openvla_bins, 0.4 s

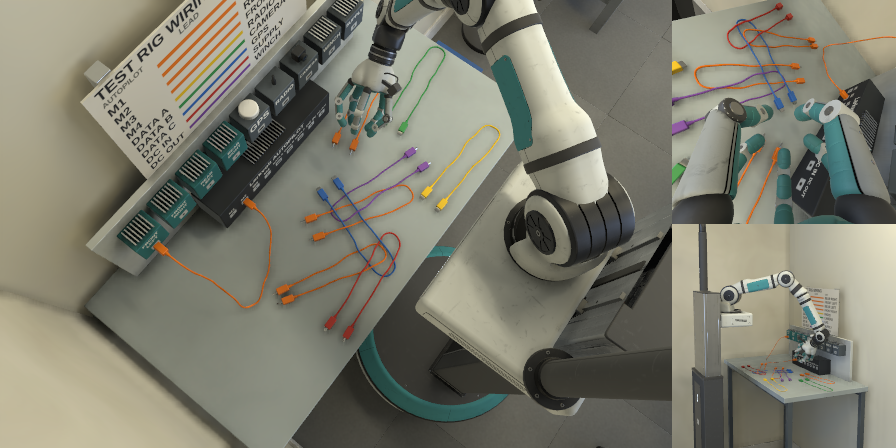R 52 -228 1261, -30 86 42, -81 -46 37, 53, tips 0 -34 147, 32 -10 147, 20 28 147, -20 28 147, -32 -10 146. Base. Camera 2126, 2 -29 -96

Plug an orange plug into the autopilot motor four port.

128 130 127 129 128 128 85 128 128 128 128 128 128 128 128 128 128 128 128 128 128 128 138 112 128
